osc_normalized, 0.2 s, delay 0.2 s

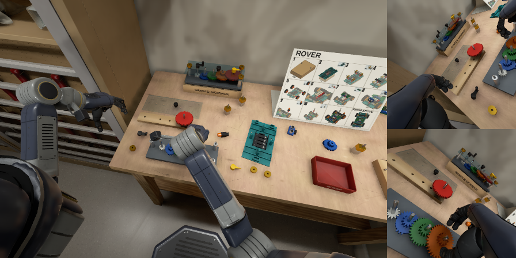R 438 93 84, 0 0 -100, 100 0 0, 42, tips 15 18 124, 24 75 126, 7 75 125, -10 40 66, -21 39 59. L 439 387 163, 0 0 -100, -90 43 0, 90, tips 15 6 124, 24 -99 125, 7 -99 125, -10 -40 66, -21 -39 59. Base. Head 12 55. Camera 103 17 684, 56 12 -82, 21 -98 0

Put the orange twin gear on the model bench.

[-0.002, -0.003, -0.037, 0.000, 0.000, 0.000, 0.12, 0.000, 0.000, 0.000, 0.000, 0.000, 0.000, 0.000, 0.000, 0.000, 0.000, 0.000, 0.000, 0.000, 0.000, 0.000, 0.000, 0.000, 0.000, 0.000, 0.000, 0.000, -0.87, 0.000, 0.000, 0.000, 0.000, 0.000, 0.000, 0.000, 0.000, 0.000, 0.000, 0.000, 0.000, 0.000, 0.000, 0.000, 0.000, 0.000, 0.000, 0.000, 0.000]
